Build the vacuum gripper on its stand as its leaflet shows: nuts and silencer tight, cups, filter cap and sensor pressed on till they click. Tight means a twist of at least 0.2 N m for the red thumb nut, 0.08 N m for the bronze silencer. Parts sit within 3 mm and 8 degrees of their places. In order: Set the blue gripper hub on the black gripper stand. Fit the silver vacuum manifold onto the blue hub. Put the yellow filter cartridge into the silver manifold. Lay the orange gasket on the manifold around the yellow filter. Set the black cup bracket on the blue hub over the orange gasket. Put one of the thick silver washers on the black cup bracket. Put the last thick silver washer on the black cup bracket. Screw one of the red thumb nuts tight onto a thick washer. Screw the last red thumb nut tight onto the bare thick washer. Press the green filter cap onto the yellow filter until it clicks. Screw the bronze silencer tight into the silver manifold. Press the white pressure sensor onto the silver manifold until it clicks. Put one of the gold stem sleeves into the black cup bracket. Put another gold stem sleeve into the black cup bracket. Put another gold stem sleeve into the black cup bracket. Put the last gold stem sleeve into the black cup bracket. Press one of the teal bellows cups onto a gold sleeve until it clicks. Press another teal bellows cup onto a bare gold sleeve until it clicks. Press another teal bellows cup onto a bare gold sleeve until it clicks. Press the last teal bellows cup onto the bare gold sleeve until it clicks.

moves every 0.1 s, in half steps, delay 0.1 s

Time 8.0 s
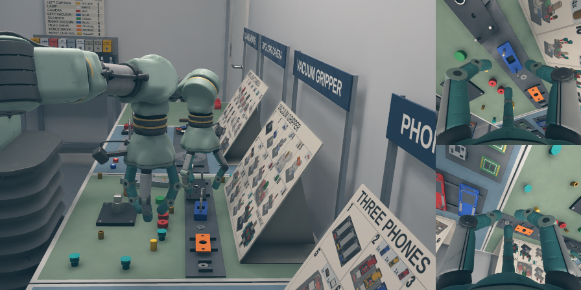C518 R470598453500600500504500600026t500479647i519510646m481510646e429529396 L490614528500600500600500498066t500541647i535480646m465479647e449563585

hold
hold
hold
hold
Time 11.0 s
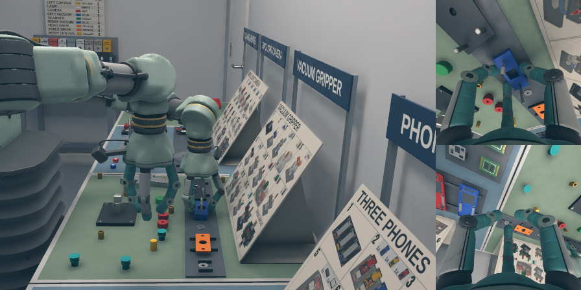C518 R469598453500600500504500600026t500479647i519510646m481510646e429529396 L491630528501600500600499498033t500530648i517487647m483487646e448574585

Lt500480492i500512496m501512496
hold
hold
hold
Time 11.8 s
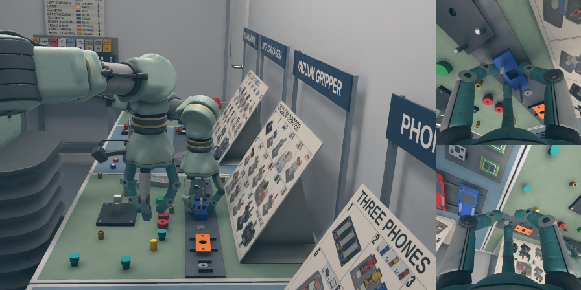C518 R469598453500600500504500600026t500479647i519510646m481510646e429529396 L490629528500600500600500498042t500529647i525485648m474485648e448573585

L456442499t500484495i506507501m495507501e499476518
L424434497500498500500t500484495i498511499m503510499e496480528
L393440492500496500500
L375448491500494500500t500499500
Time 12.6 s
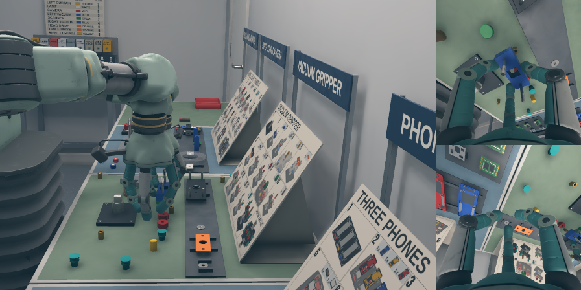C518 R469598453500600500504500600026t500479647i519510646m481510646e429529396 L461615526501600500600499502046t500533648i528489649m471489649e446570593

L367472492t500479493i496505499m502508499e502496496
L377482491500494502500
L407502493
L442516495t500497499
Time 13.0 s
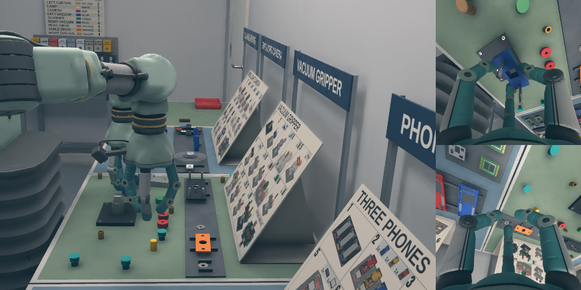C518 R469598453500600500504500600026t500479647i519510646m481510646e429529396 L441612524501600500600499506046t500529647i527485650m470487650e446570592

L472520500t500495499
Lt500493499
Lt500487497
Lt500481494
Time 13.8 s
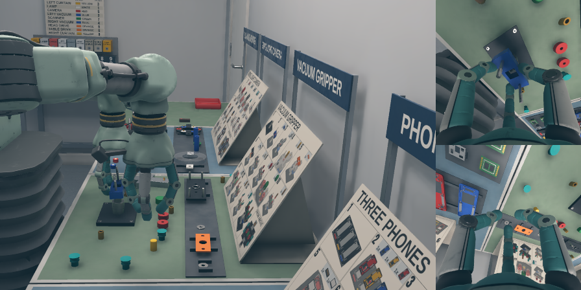C518 R469598453500600500504500600026t500479647i519510646m481510646e429529396 L439614524500600500600500506045t500528648i527484650m470486650e446572591

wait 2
L498498502498502504500
L500498502497506512500
L502500502495508516500
L502504502
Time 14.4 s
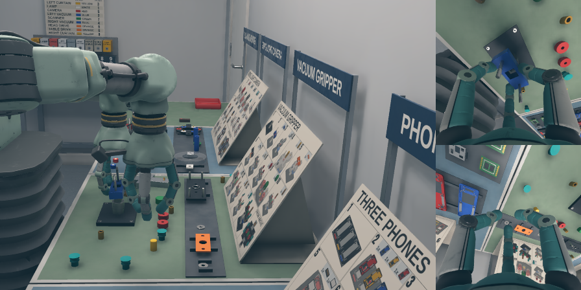C518 R469598453500600500504500600026t500479647i519510646m481510646e429529396 L439615524494600499600506503045t500528648i527484650m470486650e446573592

L500508502
L498512502
L496514502
L496514502
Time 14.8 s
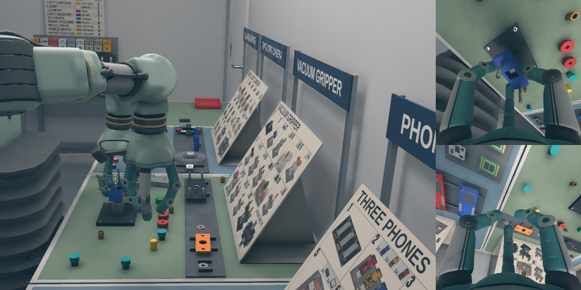C518 R469598453500600500504500600026t500479647i519510646m481510646e429529396 L439617524492600498600508502045t500528648i527484650m470486650e445575593

L498514502
L498514502t500498499
L498512502t500497498
L496508502t500496497
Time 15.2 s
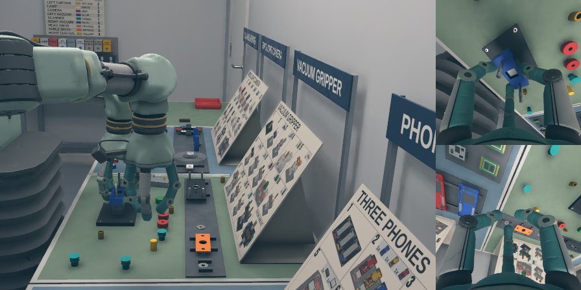C518 R469598453500600500504500600026t500479647i519510646m481510646e429529396 L439619524492600498600508502046t500531648i527486650m470488650e445577593

L498496502t500491495
Lt500486494
Lt500482493
hold
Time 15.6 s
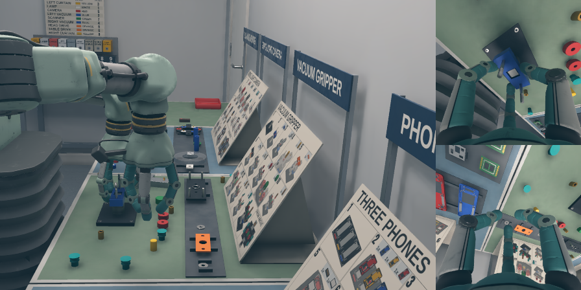C518 R469598453500600500504500600026t500479647i519510646m481510646e429529396 L439619525492600498600508502045t500530646i526486649m470488650e445577593

hold
hold
Lt500495501
L500500500t500493502
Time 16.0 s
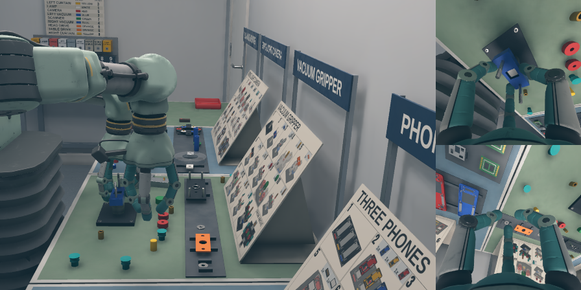C518 R469598453500600500504500600026t500479647i519510646m481510646e429529396 L439619525492600498600508502046t500530647i527485650m470488650e445577593

L500502500t500490501
L500504500t500485498
Lt500482494
Lt500482491
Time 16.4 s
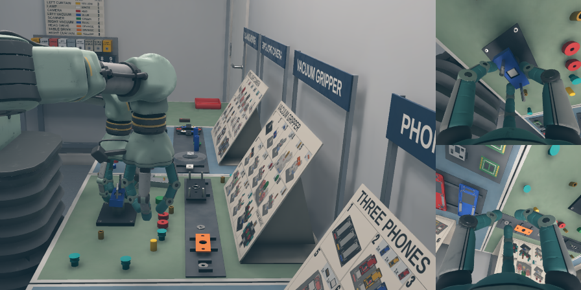C518 R469598453500600500504500600026t500479647i519510646m481510646e429529396 L439619524493600498600507502045t500529649i526485650m470487650e445577593

hold
hold
hold
Lt500499500i498505499m503505499
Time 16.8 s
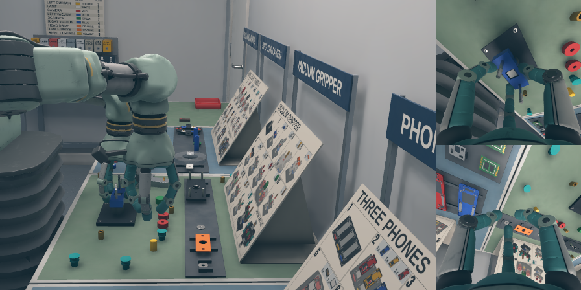C518 R469598453499600500504500600026t500479647i519510646m481510646e429529396 L439620524492600498600508502045t500528647i526484650m470487650e445577593

Lt500499500i500501500m501502500
Lt500501500i501499500m499499500
L498498502t500501500i503498500m497498500
Lt500502499i504498499m496498499
Lt500504499i506497499m495497499
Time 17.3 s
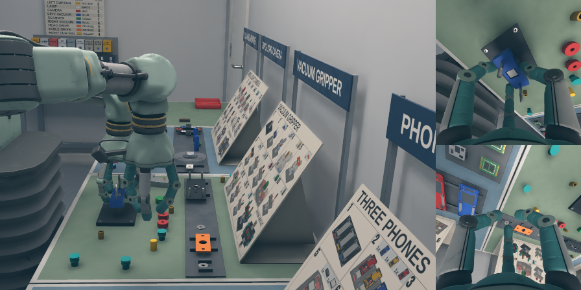C518 R469598453500600500504500600026t500479647i519510646m481510646e429529396 L439620524492600498600508502051t500531648i528483649m468485650e445577593

Lt500511499i509496498m493494498
Lt500507500i506497498m497496498
Li502499499m500497498
Li499501499m502499499
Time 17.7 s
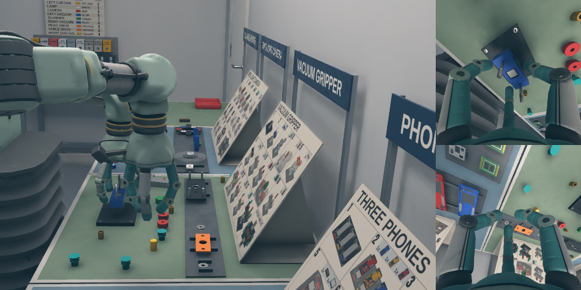C518 R469598453500600500504500600026t500479647i519510646m481510646e429529396 L439620524492600498600508502065t500540647i535479647m464481648e445577593

L498492502m502500499
L498470504500502500500t500499499
L499448514500510498500
L505434544498534498500
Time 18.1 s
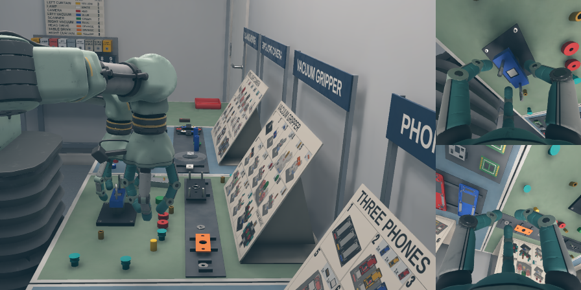C518 R469598453499600500504500600026t500479647i519510646m481510646e429529396 L440617525493600498600507501062t500539646i534480647m466481647e445575594

L511438578496560496500
L516460607496586496500
L519484623496600494500
L519502625496608494500
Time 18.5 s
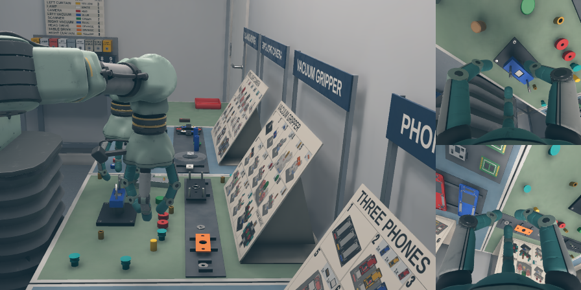C518 R469598453500600500504500600026t500479647i519510646m481510646e429529396 L442610538494600499593505464062t500539646i534480647m466481647e440564607

L519510621496612494500
L517512617496614494500e424472603
L517512617498614494500
L517512619498614494500
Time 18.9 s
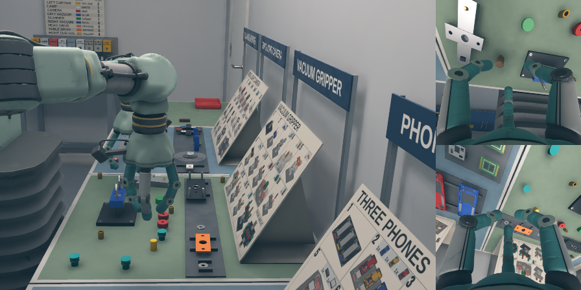C518 R469598454500600500504500600026t500479647i519510646m481510646e429529396 L445612557497600499557501418062t500539646i534480647m466481647e429559625

L519516623500612494500
L519526625500606496500
L519538615502594496500
L513550585502570498500
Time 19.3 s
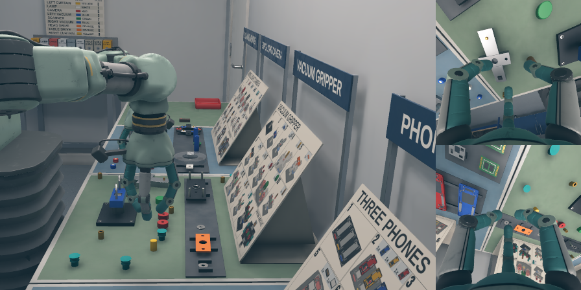C518 R469598454500600500504500600026t500479647i519510646m481510646e429529396 L449616578499600500497500400062t500539646i534480647m466481647e415556637

L507550550500544498500
L501536522500522498500
hold
hold
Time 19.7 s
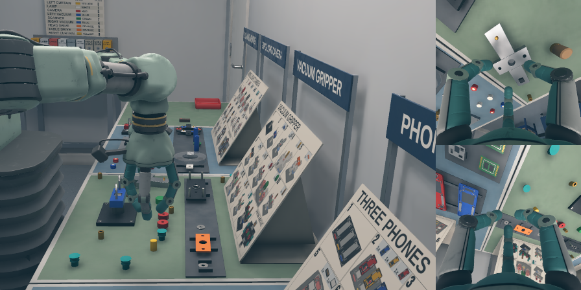C518 R469598454499600500504500600026t500479647i519510646m481510646e429529396 L450622582500600500483500401062t500539646i534480647m466481647e410558640

hold
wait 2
L500498498
hold
L500498496
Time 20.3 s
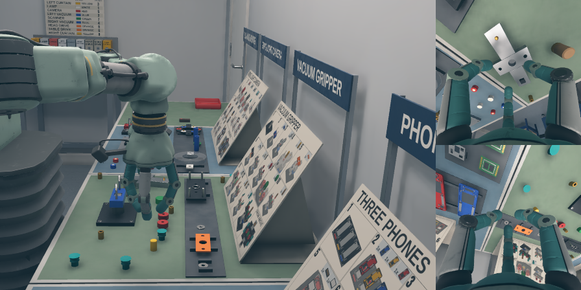C518 R469598454500600500504500600026t500479647i519510646m481510646e429529396 L450622582500600500483500401062t500539646i534480647m466481647e410558640

hold
hold
hold
Lt500506500i503498500m497498500
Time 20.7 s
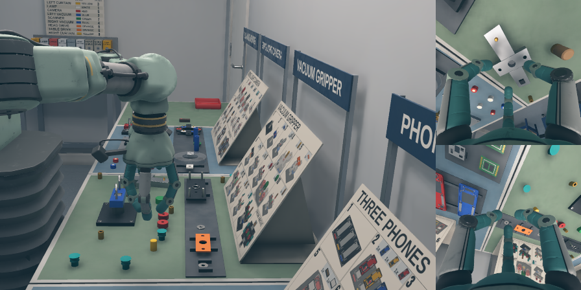C518 R469598454500600500504500600026t500479647i519510646m481510646e429529396 L450622582500600500483500401062t500539646i534480647m466481647e411558640

Lt500524500
hold
Lt500517500
Lt500508500
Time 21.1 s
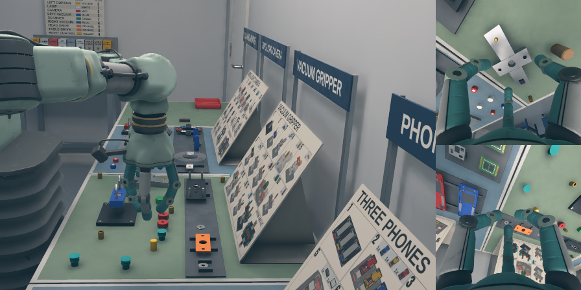C518 R469598454500600500504500600026t500479647i519510646m481510646e429529396 L450622582500600500483500401083t500563647i537479647m463479647e411558640

hold
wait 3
L500510500500502500500
L502524500502502500500
L502538498
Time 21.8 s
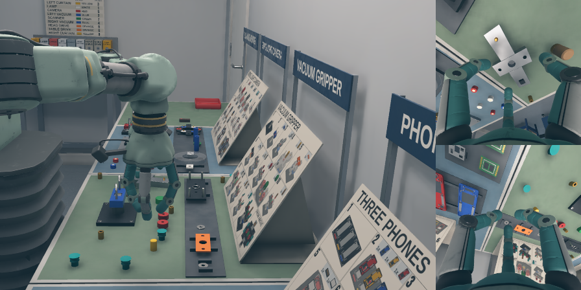C518 R469598454500600500504500600026t500479647i519510646m481510646e429529396 L450623582500600500483500401084t500565647i537479647m463479647e411559640

L502542498
L500536498
L500528500
hold
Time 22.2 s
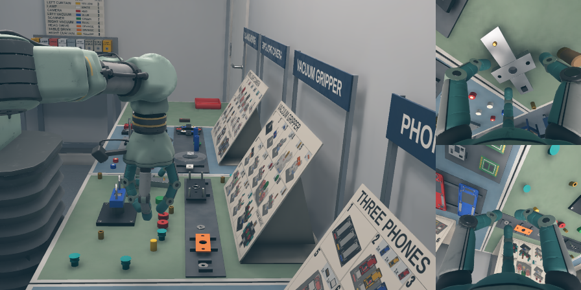C518 R469598454500600500504500600026t500479647i519510646m481510646e429529396 L451630582500600501483501402084t500565647i537479647m463479647e412562639

hold
L498500498
hold
hold
hold
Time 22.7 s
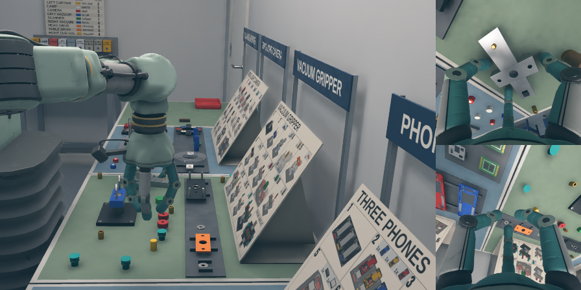C518 R469598454500600500504500600026t500479647i519510646m481510646e429529396 L451631582500600501483501402084t500565647i537479647m463479647e412563639

Lt500485500i490506501m510506501
Li491505502m509505502
Li491505502m509505502
L498498500t500493499i489506500m511506500
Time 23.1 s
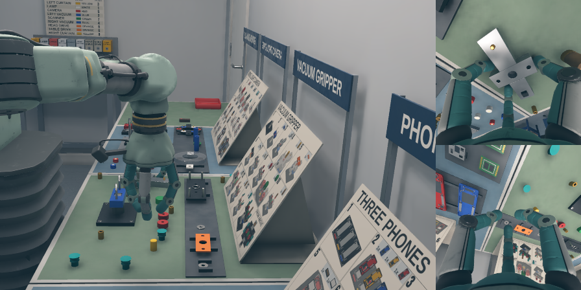C518 R469598454500600500504500600026t500479647i519510646m481510646e429529396 L451631582500600501482501402063t500553647i528483649m472483649e412563639

Lt500492499i488507499m512507499
Lt500491499i487509497m512508498
Lt500489499i487511495m512511496
Lt500487499i487513494m512512495
Lt500486499
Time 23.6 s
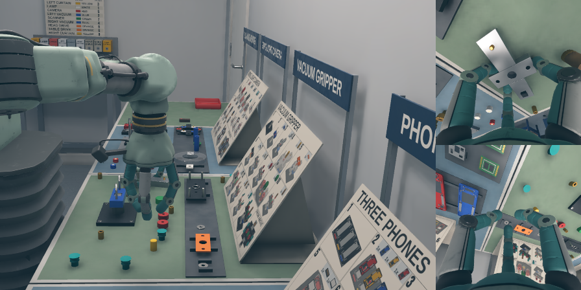C518 R469598454500600500504500600026t500479647i519510646m481510646e429529396 L451631582500600501483501402054t500553647i522486649m478486649e412563639

Lt500484499
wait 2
L498476500
L498450498
L497414488500498500500
L494390474500494500500
L487388443500490500500
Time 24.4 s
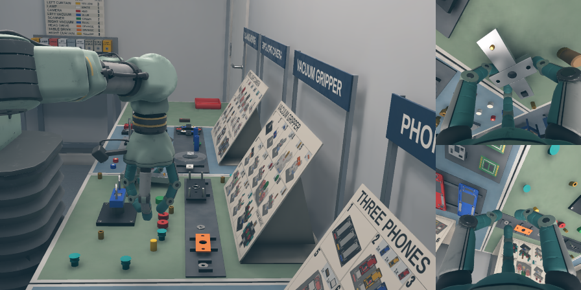C518 R469598454499600500504500600026t500479647i519510646m481510646e429529396 L451624581500600500483501401054t500553647i522486649m478486649e412558639

L481402413500486500500
L477426387500484500500
L474444371500484500500
L474456365500484500500
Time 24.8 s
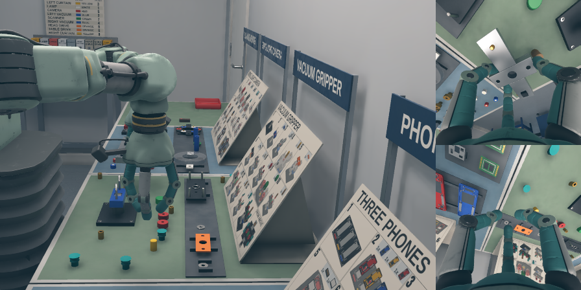C518 R469598454500600500504500600026t500479647i519510646m481510646e429529396 L448609566500600501491501400054t500553647i522486649m478486649e422552631

L472462361500484500500
L472464361500482500500
L472466361498484500500
L472472365498486500500
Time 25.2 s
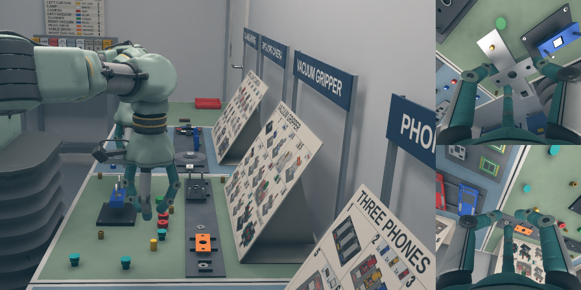C518 R469598454499600500504500600026t500479647i519510646m481510646e429529396 L444604544500600501500501400054t500553647i522486649m478486649e436549613

L475482377498488500500
L478502407
L484516441
L490520473
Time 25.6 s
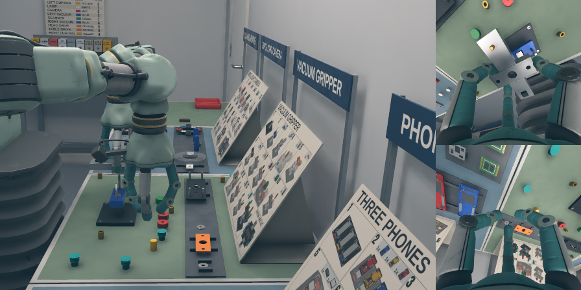C518 R469598453500600500504500600026t500479647i519510646m481510646e429529396 L441603528500600501505501400054t500553647i522486649m478486649e445550597

hold
hold
hold
hold
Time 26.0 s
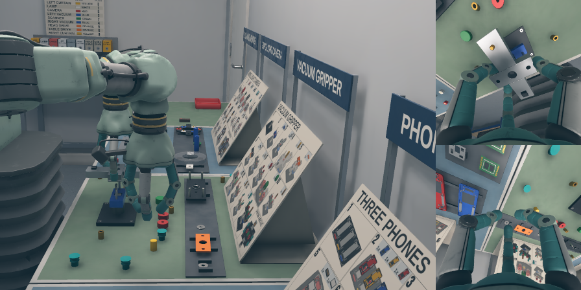C518 R469598454500600500504500600026t500479647i519510646m481510646e429529396 L441605526500600500505500400054t500553647i522486649m478486649e445551595

hold
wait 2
L498496504
hold
L498496504
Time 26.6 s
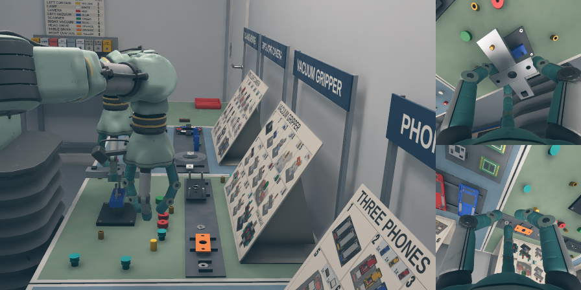C518 R469598453500600500504500600026t500479647i519510646m481510646e429529396 L441605526500600500505500400054t500553647i522486649m478486649e445551596

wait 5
L498498500500498500500
L500500498500496500500
L500502496
L500502496
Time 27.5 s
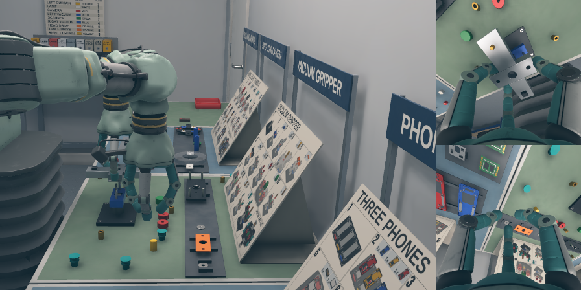C518 R469598453500600500504500600026t500479647i519510646m481510646e429529396 L441605526500600501507501400054t500553647i522486649m478486649e445552595

L498504498
L498508500
L498510502
L496512502
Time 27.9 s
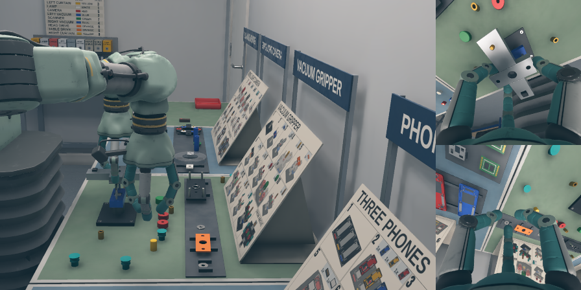C518 R469598453500600500504500600026t500479647i519510646m481510646e429529396 L441606526500600501507501400054t500553647i522486649m478486649e446553595

L496512502
L496512502
L498512502e500516502
L498512502e500516500
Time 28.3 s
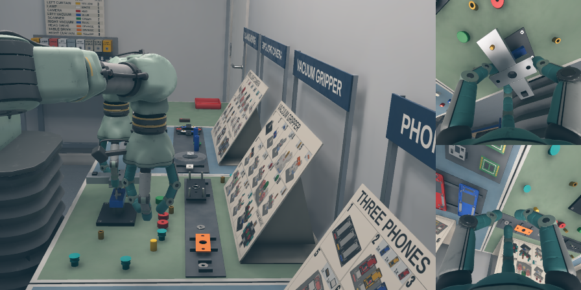C518 R469598453500600500504500600026t500479647i519510646m481510646e429529396 L441609526500600501507501400054t500553647i522486649m478486649e446554595

L498512502e500516500
L498512502e500516500
L498512502
L496512502
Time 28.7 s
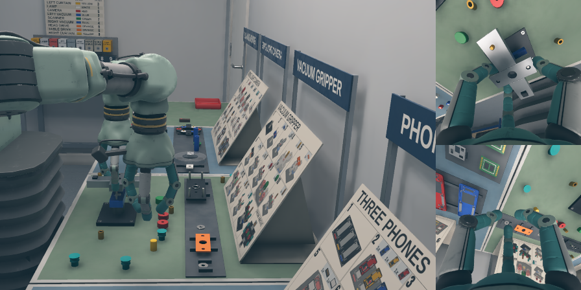C518 R469598453500600500504500600026t500479647i519510646m481510646e429529396 L441612526500600501507501400054t500553647i522486649m478486649e446557595

L498512502
L498512500
L498512500
L498512500
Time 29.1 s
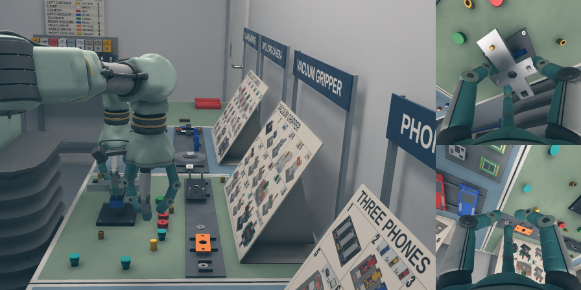C518 R469598453500600500504500600026t500479647i519510646m481510646e429529396 L441614526500600501507501400054t500553647i522486649m478486649e446559595

L496512502
L496510502
L496506502
hold
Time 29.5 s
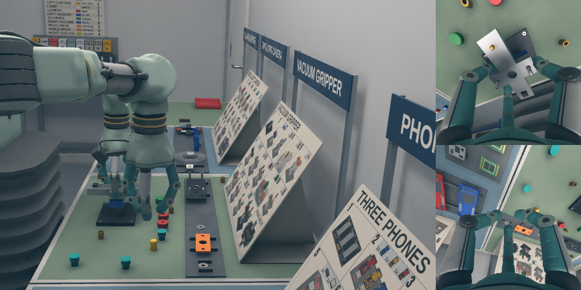C518 R469598453500600500504500600026t500479647i519510646m481510646e429529396 L441617526500600501507501400054t500553647i522486649m478486649e446560595

hold
hold
Lt500515499i511493500m489493500
Lt500520498i511494500m489494500
Lt500524496i511494500m489494500
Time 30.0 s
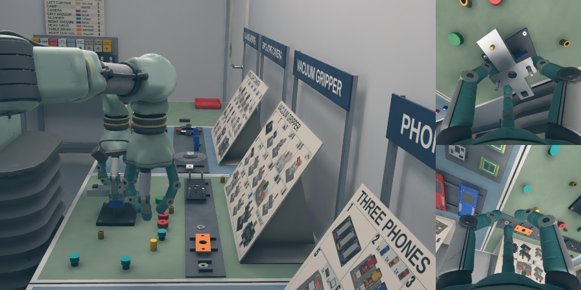C518 R469598453500600500504500600026t500479647i519510646m481510646e429529396 L441617526500600500507500400063t500559647i525484649m475484649e446560595

L498500502t500511499i511494499m489494499
Lt500497501i505498498m495498498
Lt500491502m498500498
Lt500492502i500501499
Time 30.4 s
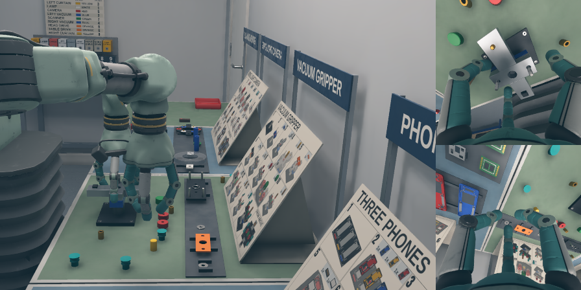C518 R469598453500600500504500600026t500479647i519510646m481510646e429529396 L441617526500600500507500400086t500570646i536479647m464479648e446560595

hold
hold
R497506518 L498474502t500499500
R494516538500498500500 L500452508500496500500
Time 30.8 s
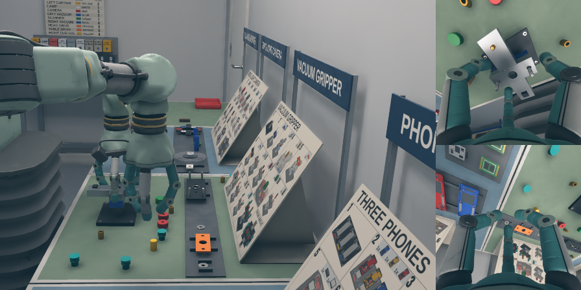C518 R469598453500600500504500600026t500479647i519510646m481510646e429529396 L441617526500600500507500400083t500566647i536479647m464479647e446560595

R494532568500482500500 L510426531500478500500
R493542591500462500500 L522420561500458500500
R492552609500438498500 L534432594500432500500
R491558615500424498500 L541454618500416498500
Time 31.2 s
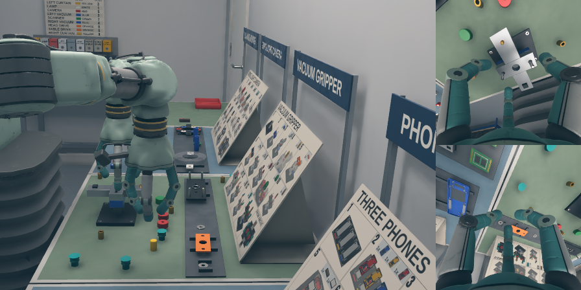C518 R469603463499600500493500600026t500479647i519510646m481510646e437531404 L443607531500600501519501402083t500565647i536479647m464479647e443553602

R490566607500420498500 L544472630500402498500
R491570593500426500500 L546482632500396498500
R494568564500446500500 L546486628500392500500
R494560536500466500500 L546488626500390500500e435518584
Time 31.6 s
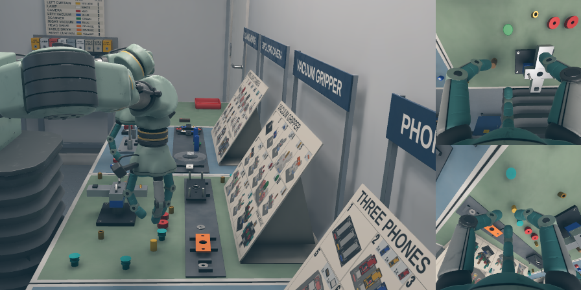C518 R468615481500600499451500587027t500479647i519510646m481510646e446536417 L451602553500600500570500429083t500565647i536479647m464479647e433553619

R497540514 L545488624502390500500
L546486626502390500500
L546486630502392500500
L548486631500396498500
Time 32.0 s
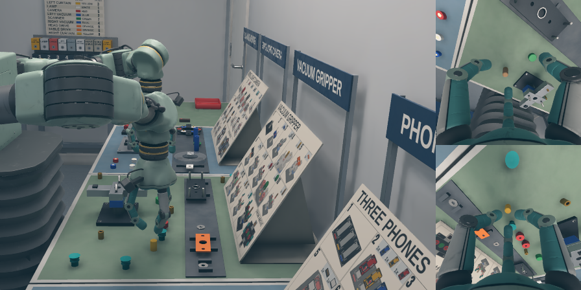C518 R468620482500600499445501583027t500479647i519510646m481510646e448539419 L459600572500600500598500481083t500565647i536479647m464479647e423555631

L546486632500406498500
L546486626502418498500
L538488606502440500500
L529490582502462500500
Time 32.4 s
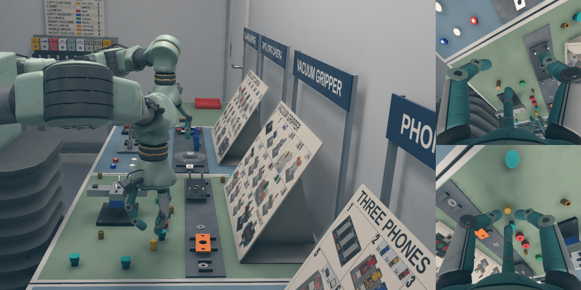C518 R468620483500600499445501583027t500479647i519510646m481510646e448539419 L466599590500600500597500524083t500565647i536479647m464479647e414555637

L517492549
L508494526
hold
hold
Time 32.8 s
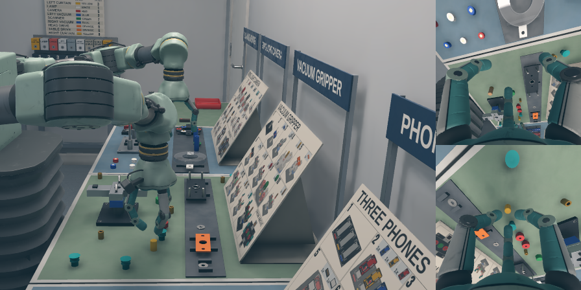C518 R468620483500600499445501584027t500479647i519510646m481510646e448539419 L469598599500600500594500535083t500565647i536479647m464479647e413554639

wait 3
L498498496
R498498496 L498496492
hold
hold
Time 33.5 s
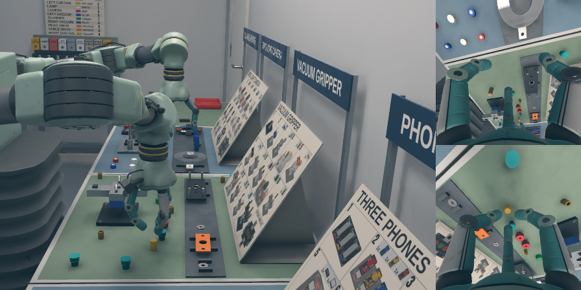C518 R468620482500600499445501584027t500479647i519510646m481510646e448539419 L469598599500600500594500535083t500565647i536479647m464479647e413554639

R498498496
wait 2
Lt500501500i501499500m499499500
Lt500505501i509495502m491495502
Lt500508501i521488502m479488502
